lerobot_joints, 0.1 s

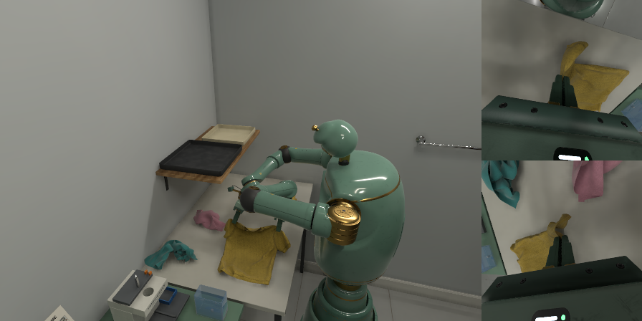R joints 88 29 -95 99 -137 73 56, 542 -59 111, 33 24 -91, 4 -97 -24, 3. L joints 101 -6 -109 108 111 -95 143, 324 -55 111, 13 10 -99, -1 99 10, 2. Torso joints 308. Base. Camera 124 1062 1010, 29 -85 -43, -95 -30 -3
{"right_j1.pos": 87.5, "right_j2.pos": 29.2, "right_j3.pos": -95.3, "right_j4.pos": 99.0, "right_j5.pos": -137.0, "right_j6.pos": 72.7, "right_j7.pos": 56.1, "right_grip.pos": 3, "left_j1.pos": 101.3, "left_j2.pos": -5.7, "left_j3.pos": -109.0, "left_j4.pos": 107.9, "left_j5.pos": 111.0, "left_j6.pos": -94.7, "left_j7.pos": 143.3, "left_grip.pos": 2, "t1.pos": 308.2, "forward.pos": 0.0, "left.pos": 0.0, "turn_left.pos": 0.0}

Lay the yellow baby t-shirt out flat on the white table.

{"right_j1.pos": 84.8, "right_j2.pos": 32.1, "right_j3.pos": -93.7, "right_j4.pos": 99.0, "right_j5.pos": -134.8, "right_j6.pos": 68.5, "right_j7.pos": 54.2, "right_grip.pos": 0, "left_j1.pos": 99.9, "left_j2.pos": -8.2, "left_j3.pos": -109.7, "left_j4.pos": 104.1, "left_j5.pos": 112.1, "left_j6.pos": -95.1, "left_j7.pos": 141.9, "left_grip.pos": 1, "t1.pos": 308.3, "forward.pos": 0.2, "left.pos": 0.1, "turn_left.pos": 0.0}
